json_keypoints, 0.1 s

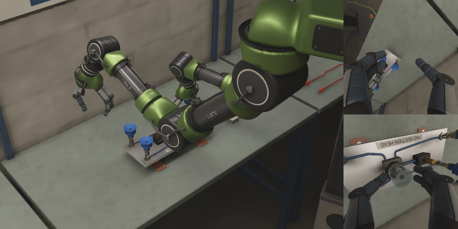R 566 -290 121, 18 34 -92, 42 82 39, 54, tips 0 -36 145, 12 35 147, -12 35 147. L 690 55 350, -7 -1 -100, 98 17 -7, 64, tips 0 41 145, 12 -40 146, -12 -40 146. Base. Camera -142 1070 1284, 38 -70 -60, -89 -46 -2
{"right": {"points": [544.4, -331.5, 231.5, 550.1, -320.5, 106.6, 581.3, -260.0, 135.1], "thumb": [0.0, -36.1, 144.9], "index": [11.5, 35.1, 146.9], "middle": [-11.5, 34.6, 146.7]}, "left": {"points": [698.1, 56.2, 470.1, 731.1, 61.9, 347.5, 648.7, 47.3, 353.3], "thumb": [0.0, 41.2, 145.4], "index": [11.5, -39.7, 146.2], "middle": [-11.5, -39.7, 146.3]}, "base": [0.0, 0.0, 0.000]}

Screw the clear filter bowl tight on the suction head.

{"right": {"points": [576.2, -335.7, 232.1, 574.1, -325.9, 106.9, 560.1, -258.1, 134.6], "thumb": [0.0, -36.4, 145.0], "index": [11.5, 35.6, 146.9], "middle": [-11.5, 35.0, 146.7]}, "left": {"points": [698.1, 56.2, 470.1, 731.2, 62.0, 347.4, 648.5, 47.3, 353.3], "thumb": [0.0, 41.3, 145.4], "index": [11.5, -40.1, 146.2], "middle": [-11.5, -39.8, 146.3]}, "base": [0.1, 0.1, 0.000]}
